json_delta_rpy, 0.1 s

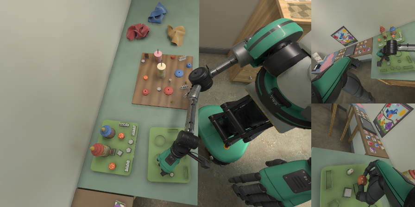R 622 53 75, -1 -1 -100, 92 39 -1, 15, tips 18 25 107, 18 67 108, 6 44 63, -10 42 56, -22 42 51. L 439 153 361, 0 0 -100, -100 0 0, 96, tips 15 12 123, 21 -106 124, 4 -106 125, -13 -107 122, -28 -104 102. Base. Camera 655 30 797, -12 -37 -92, -92 39 -3

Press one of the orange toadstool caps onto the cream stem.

{"right": {"position": {"x": 2.8, "y": 13.2, "z": -4.0}, "grip": 0.00}}
